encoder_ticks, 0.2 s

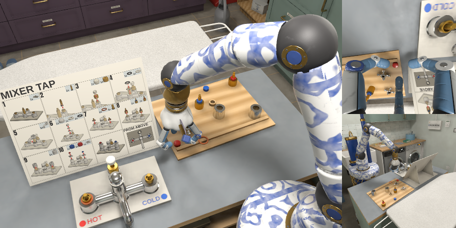R joints -26 25 6 108 -3 47 -21, 435 226 98, 0 0 -100, 58 81 0, 44, tips 0 -30 133, 26 15 133, -26 15 132. Torso joints 532. Base. Camera -121 432 853, 64 -22 -73, -35 -94 -3
1753,2333,2118,3275,2010,2585,1813,44,0,-30,133,26,15,133,-26,15,132,532,0,0,2048

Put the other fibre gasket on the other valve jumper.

1824,2333,2111,3314,2013,2546,1725,44,0,-30,133,26,15,133,-26,15,132,532,0,0,2048
